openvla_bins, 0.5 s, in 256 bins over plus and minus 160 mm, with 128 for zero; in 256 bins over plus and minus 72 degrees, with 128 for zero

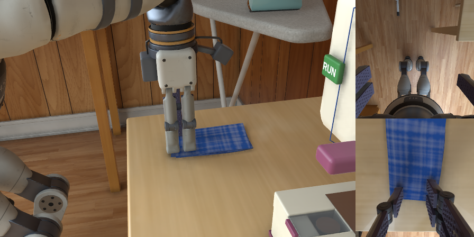R 1 24 563, 6 87 48, 14 47 -87, 36. L -155 -324 693, 6 88 48, 13 47 -87, 120. Camera 313, -6 -88 -48

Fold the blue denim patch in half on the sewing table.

124 104 115 128 128 128 162 128 128 128 128 128 128 255
